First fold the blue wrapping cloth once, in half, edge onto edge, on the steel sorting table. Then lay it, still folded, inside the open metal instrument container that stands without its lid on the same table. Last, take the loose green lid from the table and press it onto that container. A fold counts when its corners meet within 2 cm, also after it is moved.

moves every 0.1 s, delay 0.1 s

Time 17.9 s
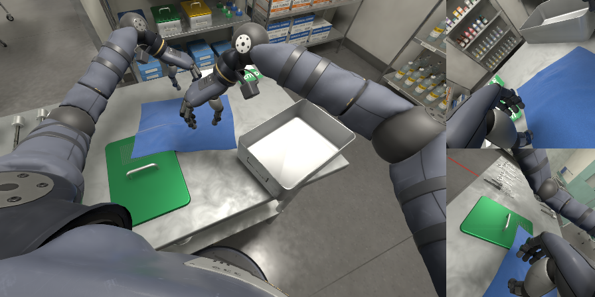C556 R487600340499600499401499487040t515519624i521574625m504574625r488575622l472577609e574560297 L469613395503600500401503487040t515481624i521426625m504426625r488425622l472423609e415585325

R466525506e467502504 L496499503
R471522504
R478516503
R488509502
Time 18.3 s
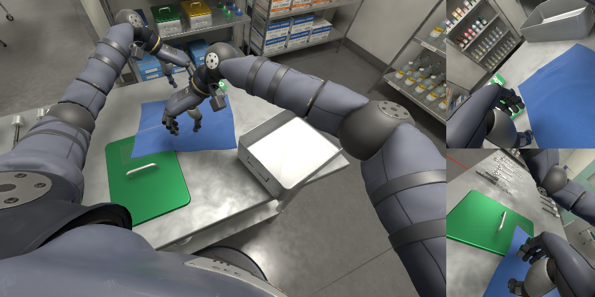C556 R474610342499600499401499487040t515519624i521574625m504574625r488575622l472577609e561559299 L467612397503600500401503488040t515481624i521426625m504426625r488425622l472423609e415584326

hold
hold
hold
hold
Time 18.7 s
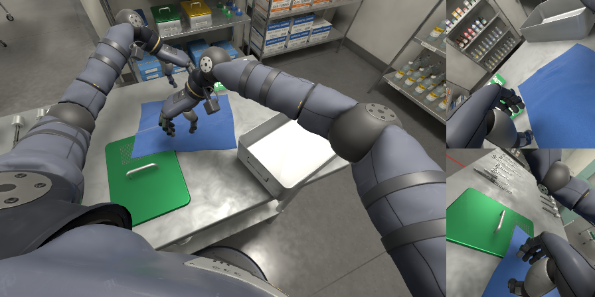C556 R472612343499600500401499487040t515519624i521574625m504574625r488575622l472577609e557560299 L467612397502600500401502488040t515481624i521426625m504426625r488425622l472423609e415584326

R500510500 L501509500
R500520500 L501520500
R501527500 L502527500501500501500
R502529500 L502528500
